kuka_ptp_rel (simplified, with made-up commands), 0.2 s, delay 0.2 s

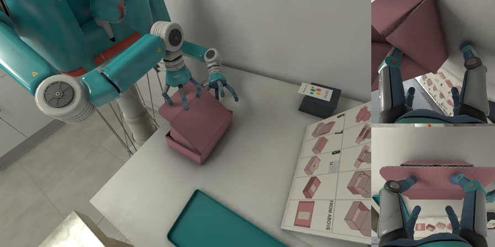R joints 59 14 -61 94 52 -100 34, 404 -6 192, 12 0 -99, 70 71 9, 83, tips 0 -48 123, 49 0 122, 0 48 123, -48 0 123. L joints 0 9 -5 89 65 -49 -66, 462 157 74, 58 -69 -44, -29 32 -90, 126, tips 0 70 123, 70 0 123, 0 -70 123, -69 0 123. Torso joints 612. Base. Camera 720 -349 605, -45 47 -76, 80 59 -11

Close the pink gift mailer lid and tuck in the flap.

R: PTP_REL {A1 -0.40, A2 0.10, A3 -0.33, A4 -0.42, A5 -0.37, A6 0.66, A7 -0.35}
R: GRIP(84.6)
L: PTP_REL {A1 0.02, A2 -0.01, A3 -0.02, A4 0.05, A5 -0.08, A6 -0.01, A7 0.10}
L: SET_index({index_x -0.1, index_y 0.0, index_z 0.9})
